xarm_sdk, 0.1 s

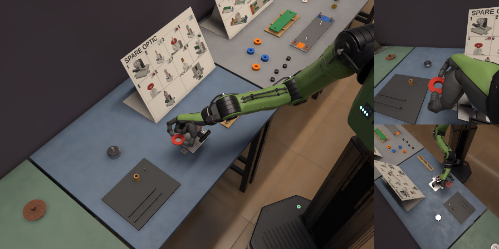R 539 -312 140, 54 30 -79, 49 -87 0, 26, tips 16 19 106, 17 75 107, 6 44 65, -10 42 57. Base. Camera 751 362 1157, -21 -57 -79, -94 35 0
arm.set_servo_cartesian([539.5, -311.6, 139.8, -179.9, -38.0, 29.1])
arm.set_gripper_position(229)
arm.move_thumb(16.4, 19.1, 106.3)
arm.move_index(16.9, 75.4, 107.4)
arm.move_middle(6.3, 44.5, 64.6)
arm.move_ring(-9.9, 41.9, 57.3)
base.move(0.0, 0.0, 0.0)

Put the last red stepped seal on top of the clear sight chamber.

arm.set_servo_cartesian([500.9, -343.1, 157.2, -179.9, -38.0, 23.8])
arm.set_gripper_position(94)
arm.move_thumb(16.4, 22.6, 105.4)
arm.move_index(17.4, 71.2, 106.3)
arm.move_middle(6.3, 44.6, 64.6)
arm.move_ring(-9.8, 41.1, 57.9)
base.move(-0.1, 0.0, 0.0)
